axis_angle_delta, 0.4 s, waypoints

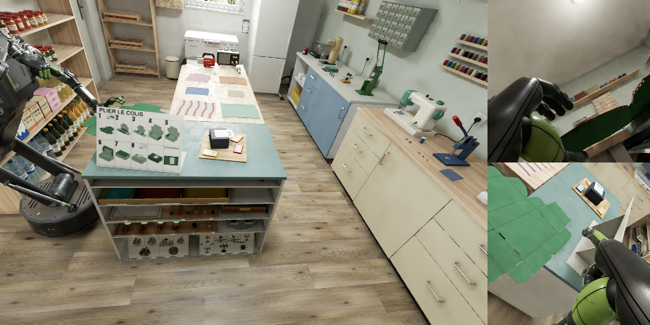R 276 -102 1172, 0 0 -100, 100 0 0, 89, tips 15 -12 123, 26 143 97, 6 40 64, -10 38 59, -21 37 54. L 486 252 866, 91 -35 -20, -19 7 -98, 58, tips 15 -10 124, 21 -84 126, 4 -83 126, -13 -83 122, -28 -104 103. Base. Camera 1001 -1382 1701, 21 75 -63, 98 -17 12

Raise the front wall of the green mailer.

right position: -0.1 0.0 0.0; rotation: 0.51 -0.84 0.18 0.1; gripper: 8.9; thumb: 0.0 0.0 0.0; index: 0.0 0.0 0.0; middle: 0.0 0.0 0.0; ring: 0.0 0.0 0.0; little: 0.1 0.0 0.0
left position: -3.4 1.1 1.0; rotation: 0.15 0.60 0.79 4.0; gripper: 5.8; thumb: 0.0 0.1 0.0; index: 0.0 0.0 0.0; middle: 0.0 0.0 0.0; ring: 0.0 0.0 0.0; little: 0.1 1.1 0.5
base: 0.0 0.0 0.0
